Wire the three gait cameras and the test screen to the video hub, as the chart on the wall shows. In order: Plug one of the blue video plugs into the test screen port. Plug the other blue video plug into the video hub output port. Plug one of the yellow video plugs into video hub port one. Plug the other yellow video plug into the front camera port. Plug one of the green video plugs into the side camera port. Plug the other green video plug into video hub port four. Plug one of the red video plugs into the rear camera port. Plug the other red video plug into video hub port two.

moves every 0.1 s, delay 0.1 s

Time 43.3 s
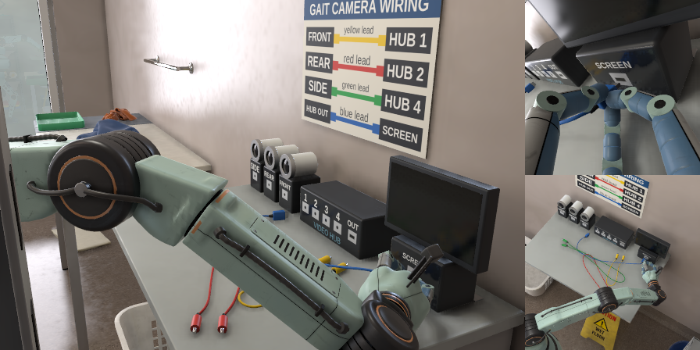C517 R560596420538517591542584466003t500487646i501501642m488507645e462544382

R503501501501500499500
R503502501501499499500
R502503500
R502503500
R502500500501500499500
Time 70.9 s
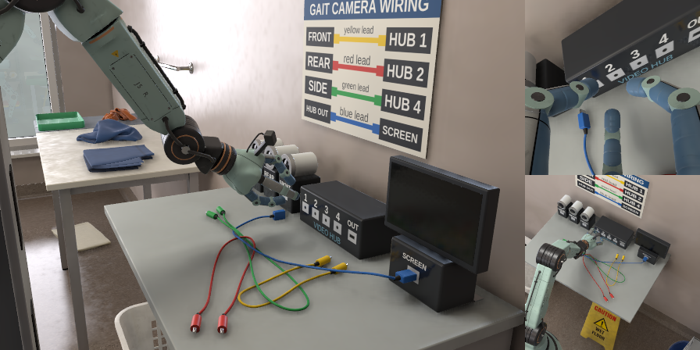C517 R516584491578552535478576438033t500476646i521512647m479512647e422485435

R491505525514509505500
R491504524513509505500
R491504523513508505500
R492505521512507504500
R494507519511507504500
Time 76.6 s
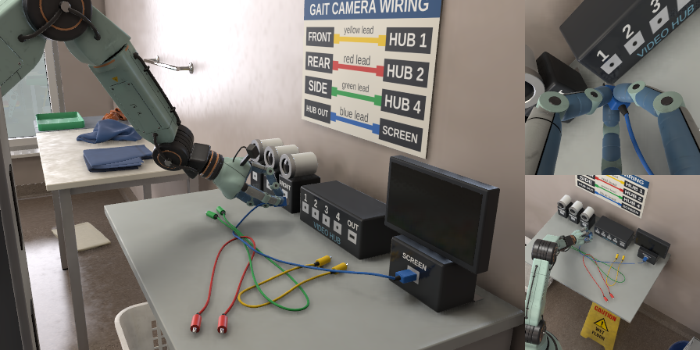C517 R513591501585550517468575443006t500491644i510504645m488505645e422494448

R511496474485498494500
R511497475486498494500t500510495i479492487m521493488
R511497476486499495500
R511498477486499495500
R511499478487499494500
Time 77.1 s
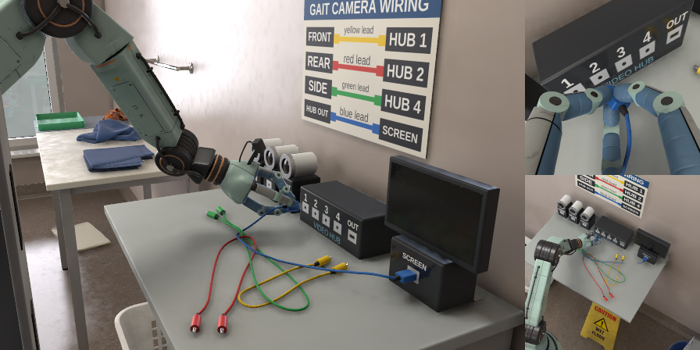C517 R519589487590544507477560423006t500491644i510504645m488506645e424494444

R510500480487499494500t500512493i480490487m520490487
R510501482486499494500
R510502484485499494500
R511503485484498493500
R510503486484498493500
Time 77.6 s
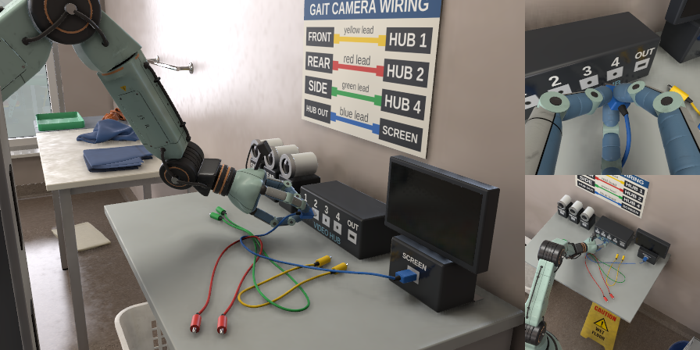C517 R525589476594534500485540410006t500491644i510504645m488505645e429497444

R510504485484498493500
R511505485485498494500
R512507485486498494500
R512507485488498495500
R512507486491499496500
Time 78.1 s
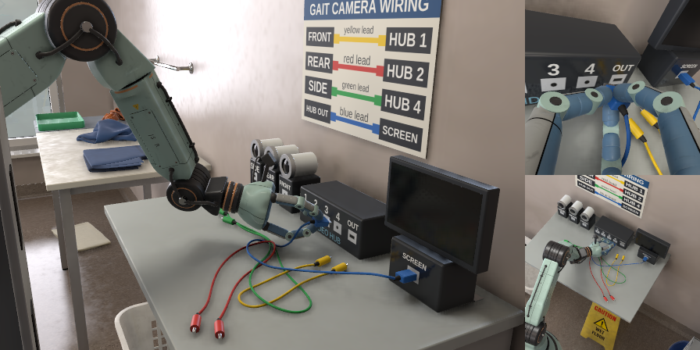C517 R531592468597522495492514401006t500491644i510504645m488505645e435504444

R512507488493499497500
R513508492495499498500
R511507495497499499500
R507505497499500499500
R503503499
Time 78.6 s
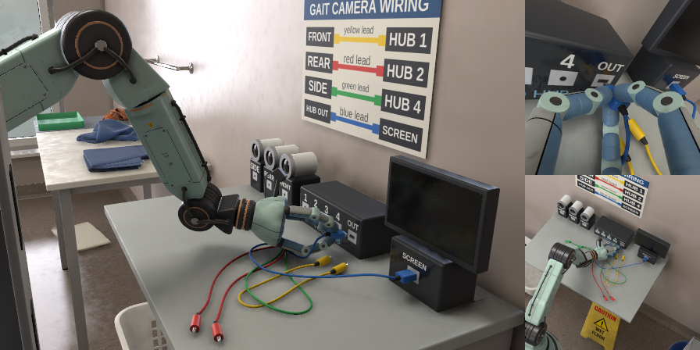C517 R538595463598517495494505400006t500491644i510504645m488505645e440509443

R501502500
hold
hold
R500500500500499500500
R500500500499499500500
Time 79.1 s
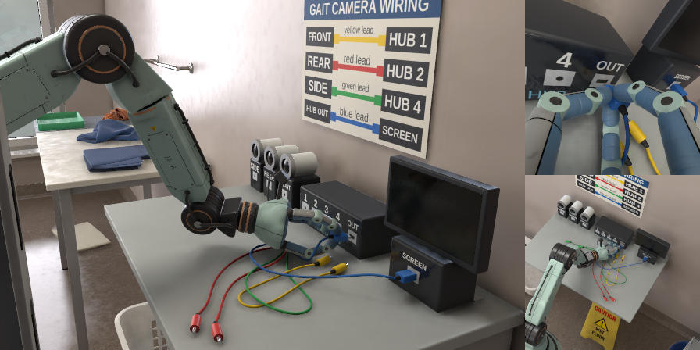C517 R538596463598517495494505400006t500491644i510504645m488505645e440510442

R501501500499498500500
R501502501499498500500
R501503500498497500500
R502502501498497500500
R503501501499497500500
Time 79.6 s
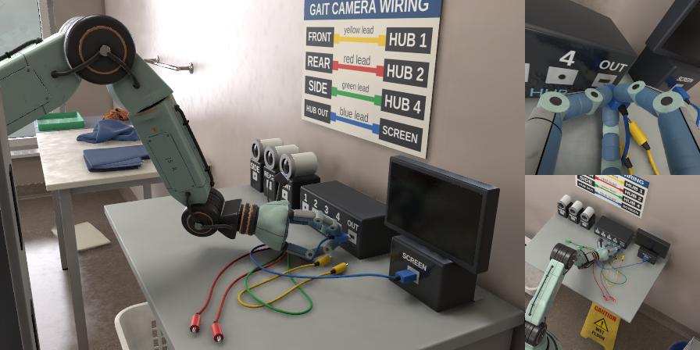C517 R539597464599517498498502400006t500491644i510504645m488505645e441511442

R503501501499498500500
R503501501
R502501502
R502500502
R502500501
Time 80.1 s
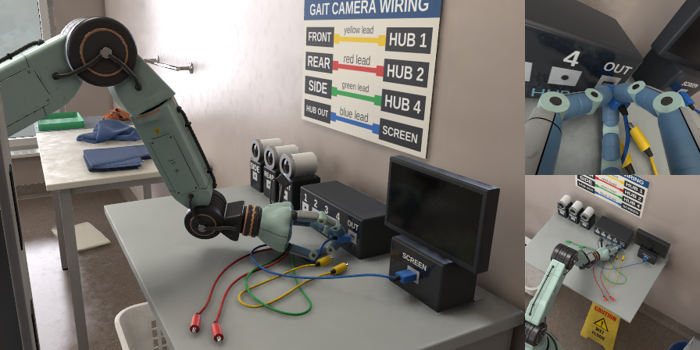C517 R540597465599517500500501400006t500491644i510504645m488505645e441511442

hold
R502500501
hold
hold
hold
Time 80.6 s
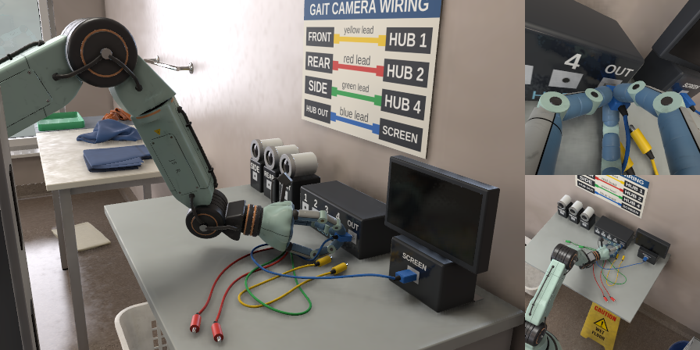C517 R540597465599517500500501400006t500491644i510504645m488505645e441511442

hold
R502501500499500500500
R502502500498500500500
R503502500497500501500
R503502501496500502500
R504502501496500503500
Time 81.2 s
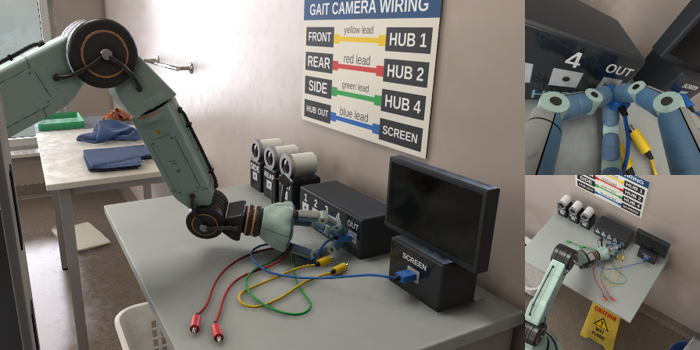C517 R541597465598518500500498400006t500491644i510504645m488505645e441511442

R504503500497499504500
R504503500498499504500
R504503500498500504500
hold
hold
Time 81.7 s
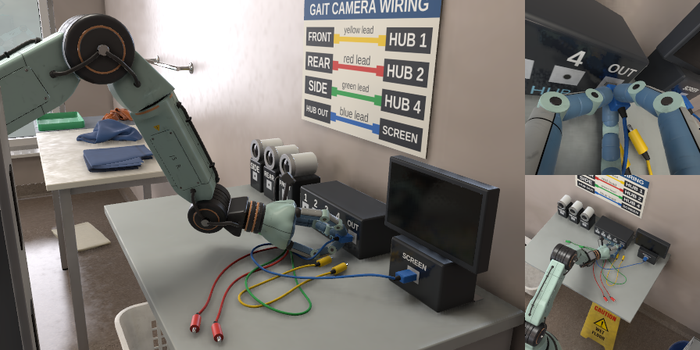C517 R541597465597523499501493400006t500492644i510504645m487505645e441510441

hold
R503503500501500500500t500514492i477488484m524489484
Rt500516490i475487481m527487481
R503504500502500499500i474486481
R504504500502500497500t500516490i474486480
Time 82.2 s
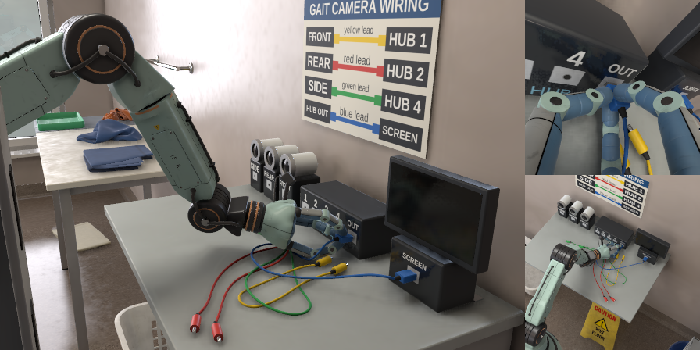C517 R541598465598522499500494400005t500492643i510504645m487505645e441511441

R504503500502500497500
R505503501
R506502501
R507502502500500500500
hold
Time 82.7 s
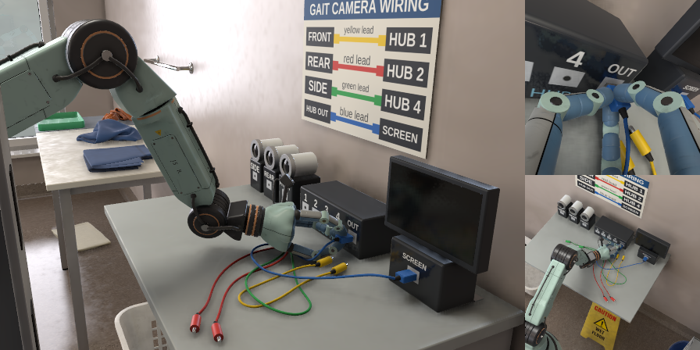C517 R541598465598518500500496400005t500493643i510504645m488505645e442512442

hold
hold
hold
hold
Rm527486480
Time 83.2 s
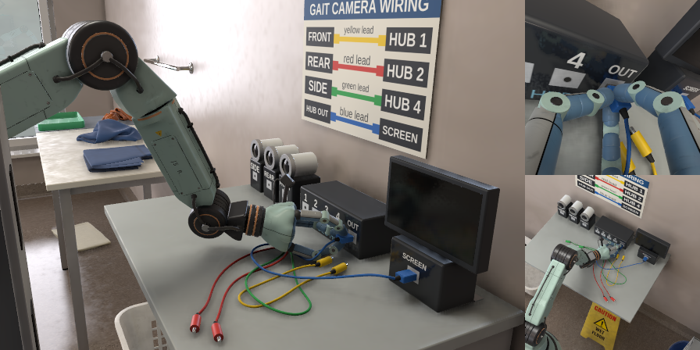C517 R541598465598518499500496400005t500493643i510504645m488505645e442513442

R507502501
R508502502
R509502503
R509502503
Rt500511493i473488480
hold
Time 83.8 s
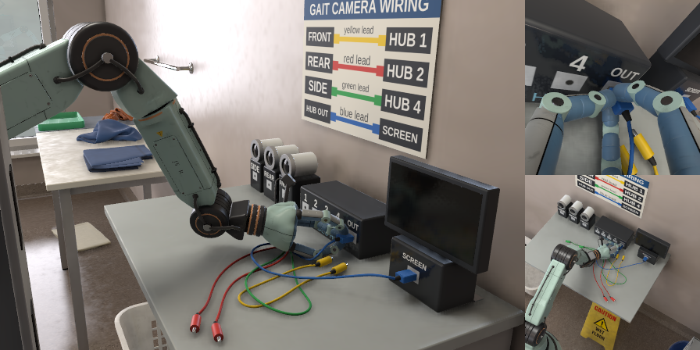C517 R542598466598518499500496400003t500496641i510503645m488505645e442513442

hold
Rt500508496i478491486m522490486
R505501500t500503499i492497496m508496496
R503500499t500499500i501500500m499500500
R501498499t500497500i503502500m498501500
R499498500t500495500i504502500m496502500
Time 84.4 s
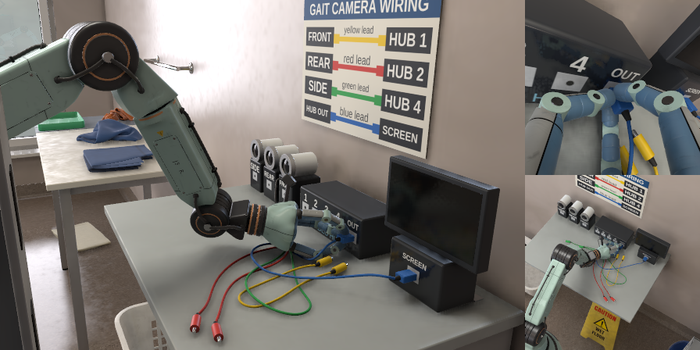C517 R542598466598518500500496400007t500494642i511504645m485505646e442512442

R496498501t500489503i507506501m495505500
R494497501501500501500t500487504m495506501
R494497502i504504501m497505501
R495498505502500502500t500495502i502502501m500502501
R495498506502500503500
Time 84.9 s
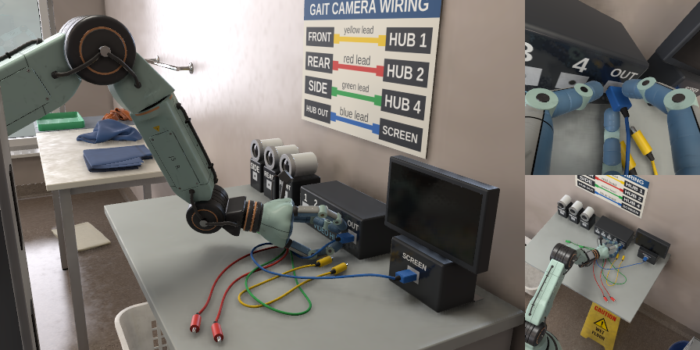C517 R540597467598520500500498400027t500480646i518510646m480512646e440510442

R495498506502500503500
R495499506502500503500
R497500504
R499501502501500501500m501499500
hold
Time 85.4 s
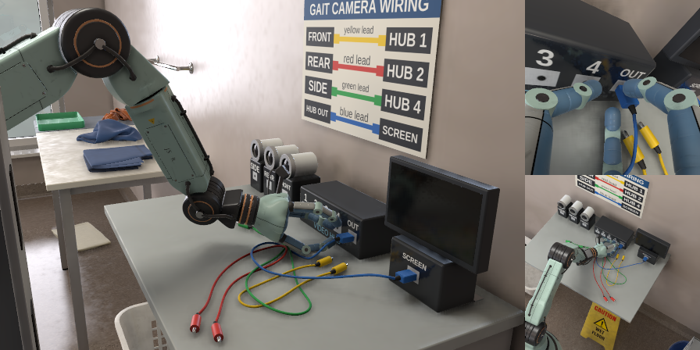C517 R538596470597524501500501400027t500479646i519510647m481511647e438508443

hold
hold
R500498500501500501500t500497500i503502500m497501500
R499496500503500502500
R499493499505499503500
R500492498507497505500m499501500
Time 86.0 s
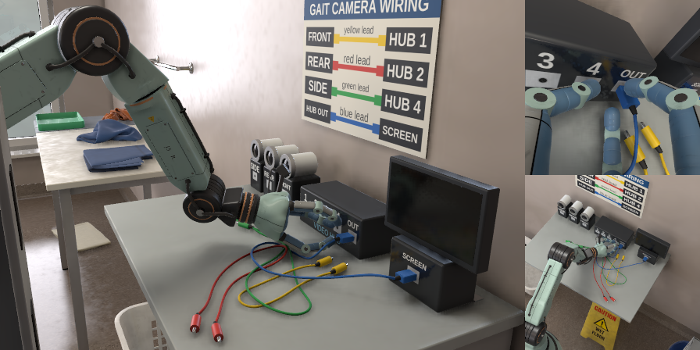C517 R537595470597526502501504400031t500476646i521512647m479511647e437506442

R500489498509496506500t500499500
R499487499509495507500
R499487499508495507500
R499490498505496506500
R500493499502497505500
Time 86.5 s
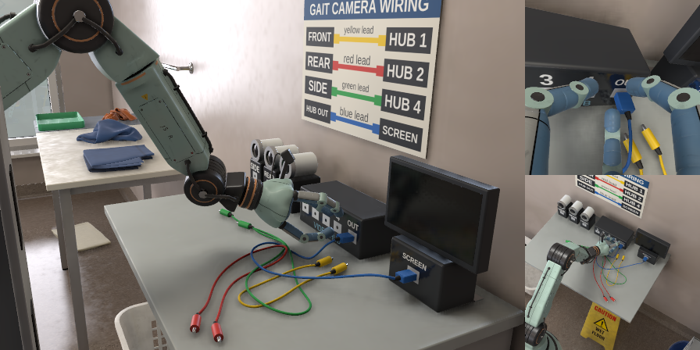C517 R537590469593536513507519402033t500475646i521512647m479512647e434497435

R500496499499497504500
R500497499495496503500
R500499498493494502500
R501499497491492500500
R502498496489491500500
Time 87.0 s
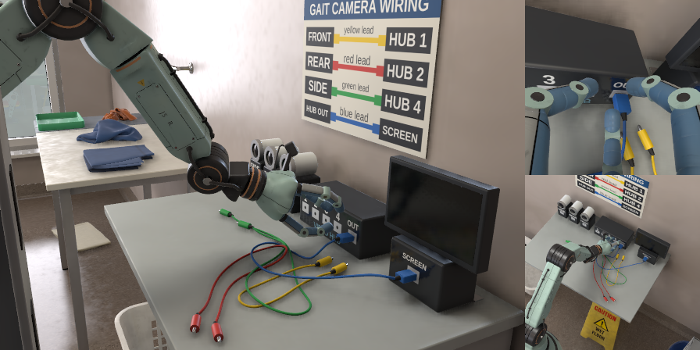C517 R537588469589542518514513402033t500475646i521512647m479512647e433494432

R503497495487489499500
R503498495487488499500
R502499494487488498500
R502499494487488497500
R502499495487488497500
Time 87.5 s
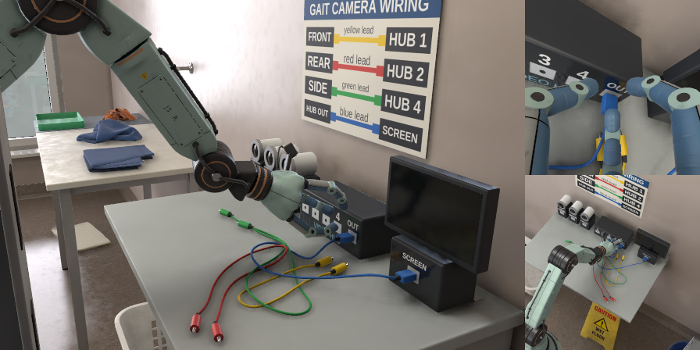C517 R538587466586544526534489407033t500475646i521512647m479512647e434492427

R502499495488488497500
R503500495489489497500
R504502495490490497500
R504504496491490496500
R503506495491490495500
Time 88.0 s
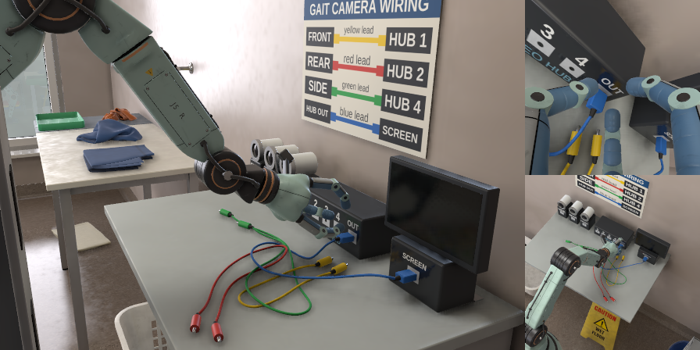C517 R540587464582545534551467420033t500475646i521512647m479512647e436492424

R503506495493491496500
R502506497495493497500
R502504498496496498500
R501502499498497498500
hold
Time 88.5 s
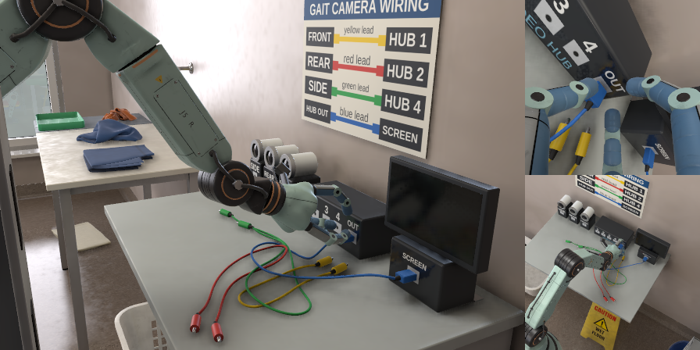C517 R541590462581544539558456432033t500475646i521512647m479512647e438495422

R500501500
hold
hold
R500501500i499500500m502499499
R500503500t500504499i494497498m506496498
R500506500500500499500t500500501i499500500m501500500
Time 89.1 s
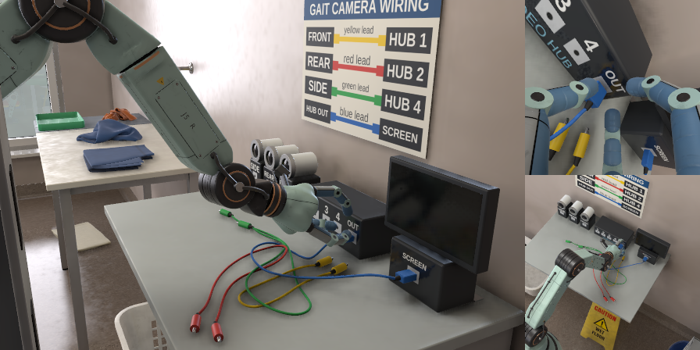C517 R541591462581543540558455432032t500475646i521512646m480512646e439495422

R500508500t500505498i493496497m506496497
R501509500500500498500t500500501i502501501m498501501
R501509501501500498500i502501501
R501508501t500498501
R501505501
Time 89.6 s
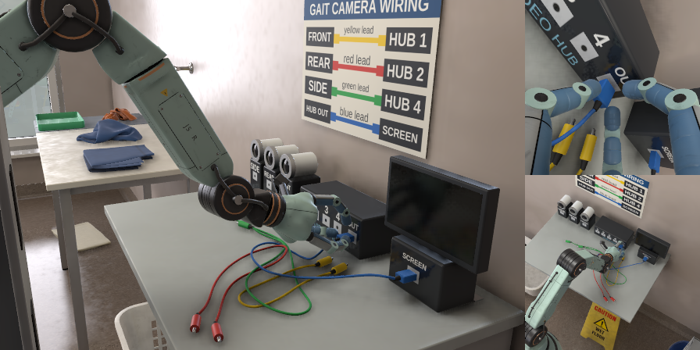C517 R541595462582541541557454432028t500477647i519511646m481511646e441499423

hold
hold
hold
Rt500511500i491495500m509495500
Rt500506498i493496497m507496497
Rt500501500i497498500m504498500
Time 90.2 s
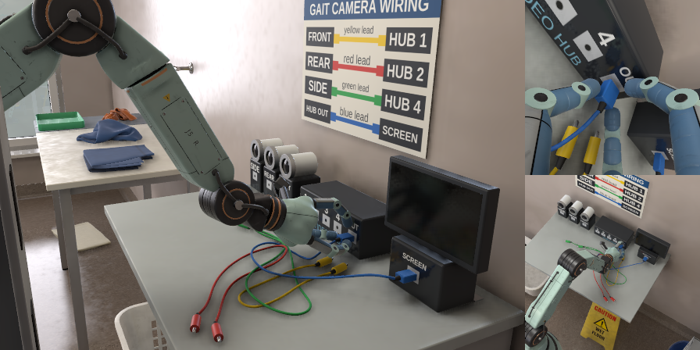C517 R541596462582541541557454432022t500481647i516509647m483510647e442499423

Ri497498500m500499499
hold
Ri497498501
Rt500508497i493496496m510494495
Rt500517492i483490488m521487488
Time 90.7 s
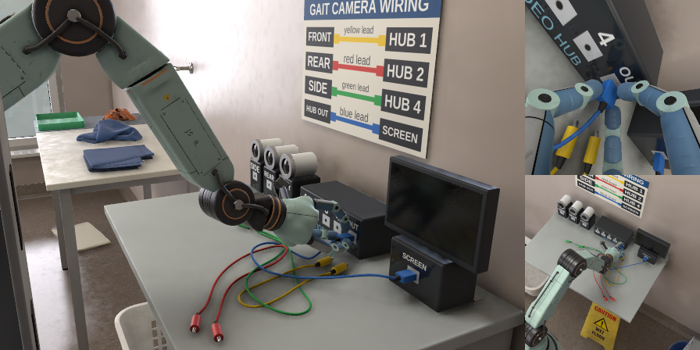C517 R541596462582541541557454432020t500480647i512507647m483510647e442499423

Rt500524487i476486480m529483480
Ri482490485m527482480
Rt500521488i487492489m526481480
hold
Rm526480480
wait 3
Ri487493490m525479480
R499499499
hold
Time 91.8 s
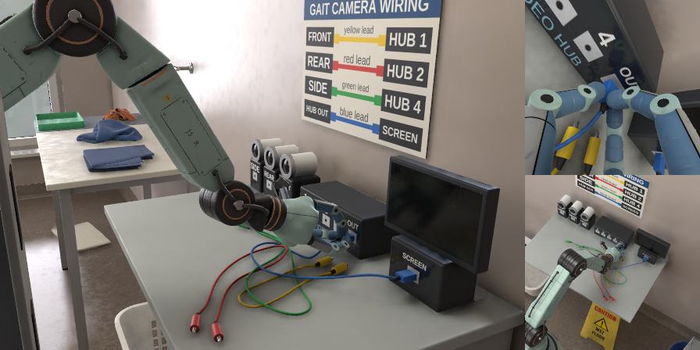C517 R541596462582541541557455432008t500483646i502501640m486511646e442499423

Rt500519490i489495492m522480483
Rt500521488i487493490m525478480
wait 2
R500500500i487494490m524478480
hold
R502500501t500519490i489495493m522479483
R504500502t500514492i494498496m517481487
R505501502t500516492i493498496m518480486
R507502503t500518490i491497494m521479483
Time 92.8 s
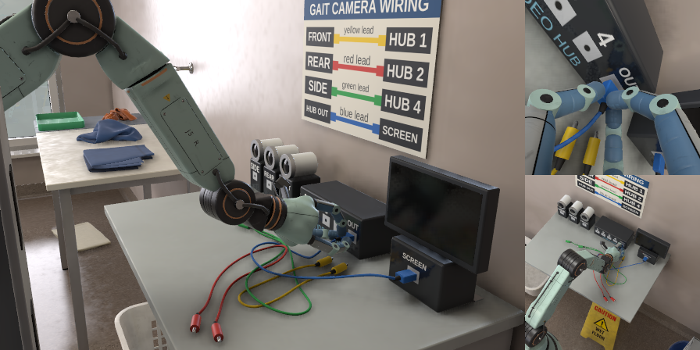C517 R542596463582541541557455432009t500482646i502501640m486509646e442500423

Rt500521489i489495492m524479481
R506501502t500522488i488495492m525478480
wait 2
R506501503
R506501504
R507501504
hold
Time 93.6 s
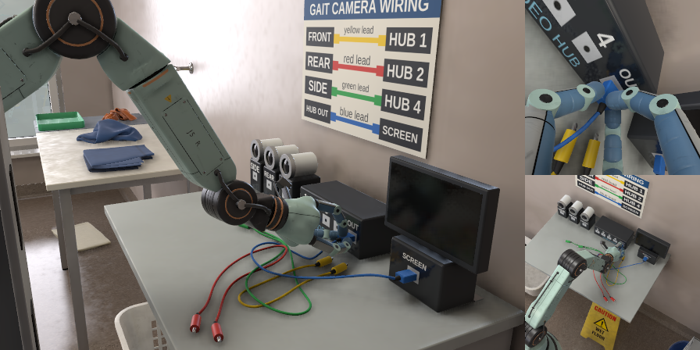C517 R542596463582541541557455432008t500482646i501501639m485509646e442500423

hold
Ri489496493m524478480
R506501503
R505501502
R503500501
R502500501
R502500500
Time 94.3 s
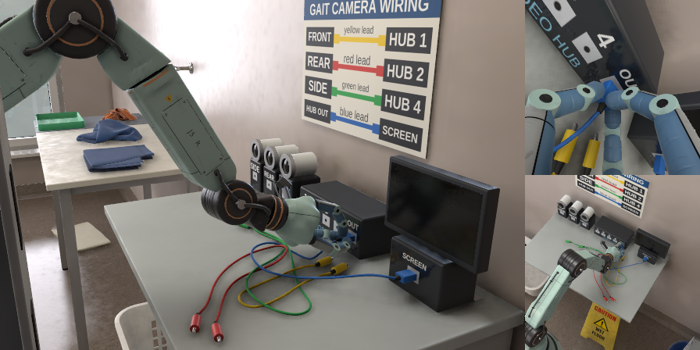C517 R542596463582541541557455432008t500482646i501501640m485509646e442500423

R501500500i490496494
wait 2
Rt500512495i495498497m514489492
Rt500501500i500500499m501500500
Rt500498500i502501500m498501500
Rt500496500i504502501m497501500
Rt500497499
hold
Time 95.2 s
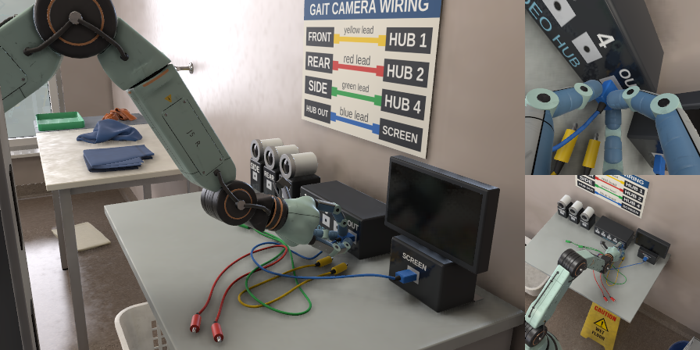C517 R542596463582541541557455432015t500478646i504502640m483510646e442500423

Ri501501500
Rt500501500i507505502
Rt500501501i510506504m499501500
Ri511506504
R499499499
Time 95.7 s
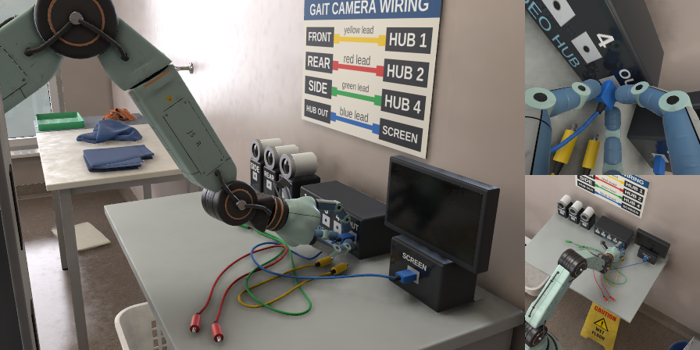C517 R542596463582541541557454432023t500478646i514508644m482511646e442500423

R498499499m499500500
R496498498i502501501
R495496497
R495491497499500502500
R496486497498500505500
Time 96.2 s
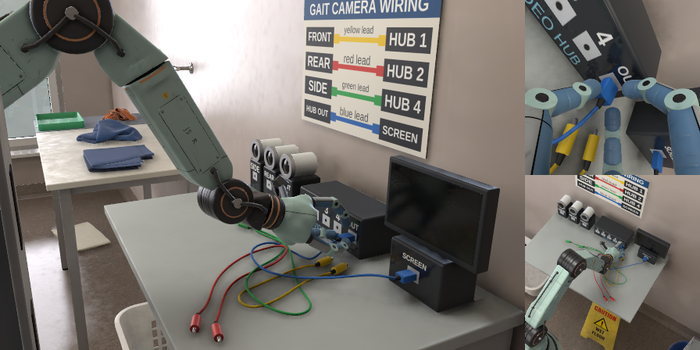C517 R540594462581542541557455432027t500478647i518510646m481511646e440497422

R497485498497500507500i501501500
R497488497496499508500t500499500i501501501
R497493494496497508500i501501501
R497497489496495506500
R497500485497492505500i501500500
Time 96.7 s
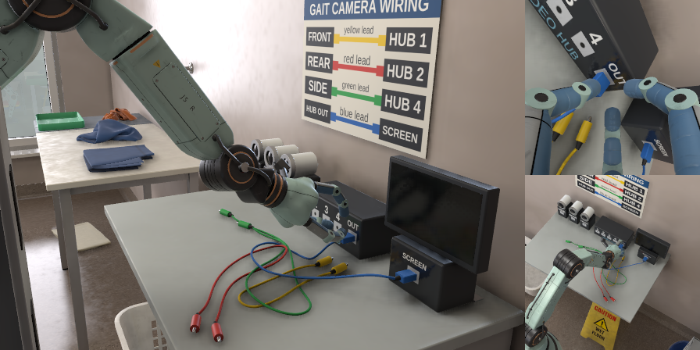C517 R538589459574554540565458437029t500477647i519511647m481511646e435491419

R498501482497489506500
R499502481496489506500
R500504482496489505500
R500505486497490505500
R502506490497492504500
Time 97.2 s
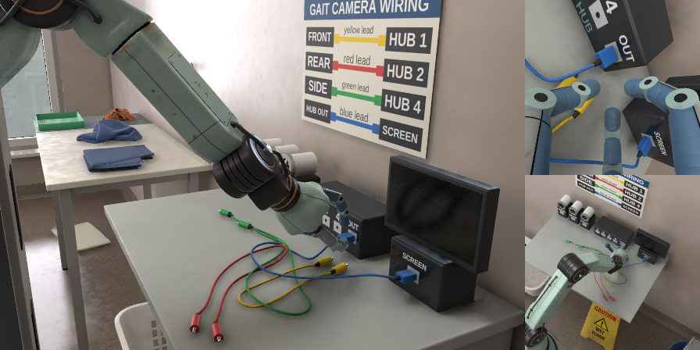C517 R538590450559563549580461454029t500477647i520511646m481511646e438491412

R502509494497494503500
R502513495497496503500
R502514496498497503500
R501513498498498502500
R500510500499498501500
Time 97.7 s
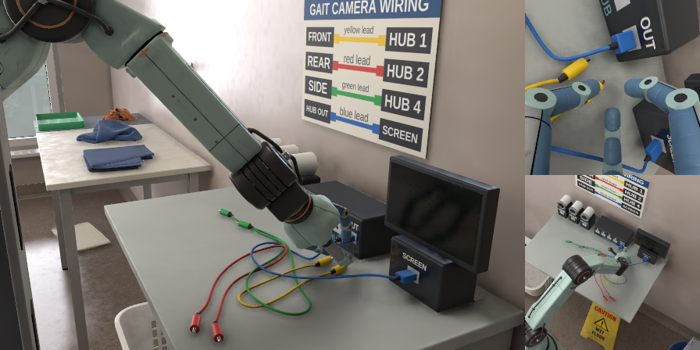C517 R539597447552569550585464462029t500477647i520511646m481511646e442495410

R499506501
R500504501
hold
R500500500
hold
hold
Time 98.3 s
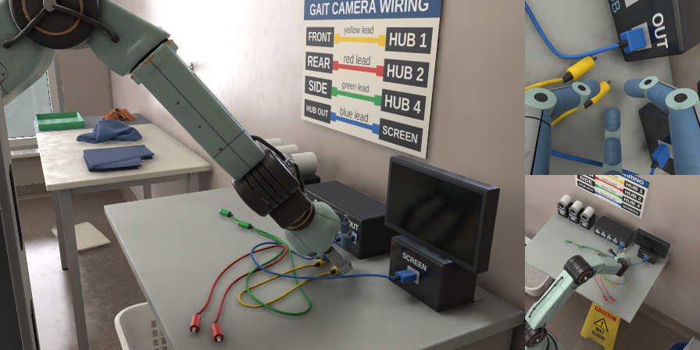C517 R539599447551569551585464463029t500477647i520511646m481511646e443496410

R500501500t500503499i497499499m503498499
R500503501t500509496i489494495m511494495
R500506501499501501500t500504498i495498498m504498498
R500509501t500509497i489494495m511494495
R500509501500501500500t500499501i500500501m499500501
R501509500t500505498i493496497m507496497
